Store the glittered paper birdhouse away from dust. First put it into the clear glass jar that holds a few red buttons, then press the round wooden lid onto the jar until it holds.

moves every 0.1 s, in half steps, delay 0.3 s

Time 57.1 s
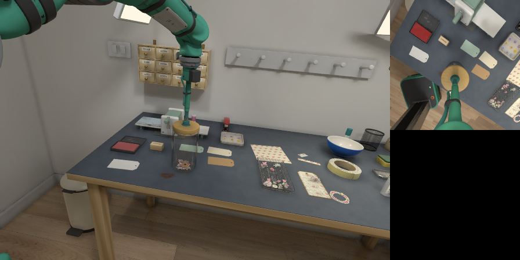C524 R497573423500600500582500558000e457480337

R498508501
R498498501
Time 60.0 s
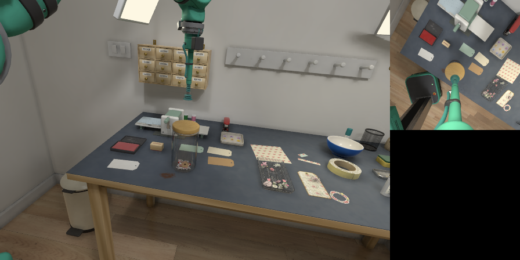C524 R497548423500600500582500558040e456477336

hold
R499498498
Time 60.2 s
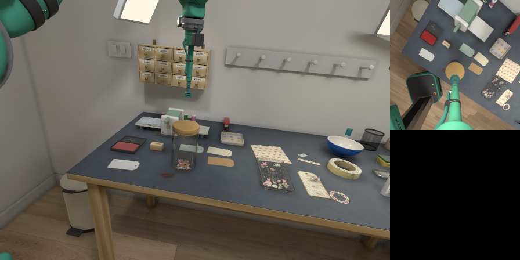C524 R497547423500600500582500558040e456477336

hold
R499498496
R499496496
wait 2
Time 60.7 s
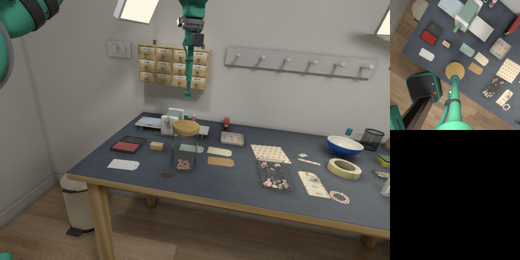C524 R497547423500600500582500558040e456477336

hold
hold
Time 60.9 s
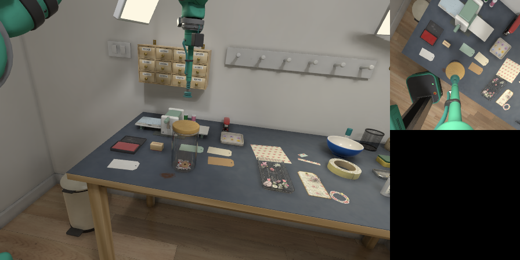C524 R497547423500600500582500558040e456477336

hold
hold
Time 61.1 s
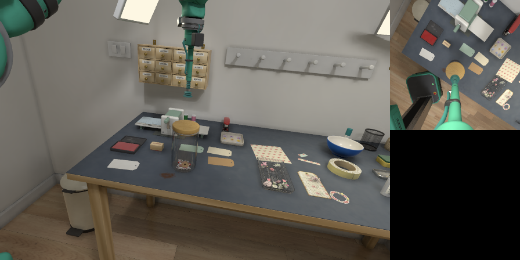C524 R497547423500600500582500558040e456477336

hold
hold
